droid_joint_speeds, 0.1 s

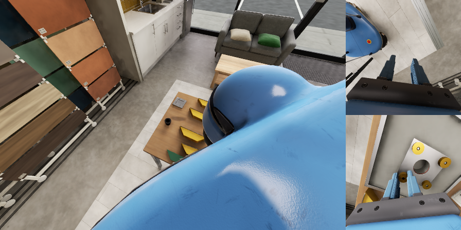R joints 89 32 65 0 -97 -149, 85 -759 95, 0 0 -100, -86 51 0, 22. L joints 88 -6 105 0 -99 -110, 90 532 31, 0 0 -100, 38 93 0, 40. Torso joints 758. Base. Camera 83 -46 854, 41 -36 -84, -66 -75 0

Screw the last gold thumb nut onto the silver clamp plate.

[0.01, 0.01, -0.10, 0.00, 0.10, 0.00, 1.00, 0.00, 0.00, 0.00, 0.00, 0.00, 0.00, 0.57, 0.000, 0.000, 0.000, 0.00]
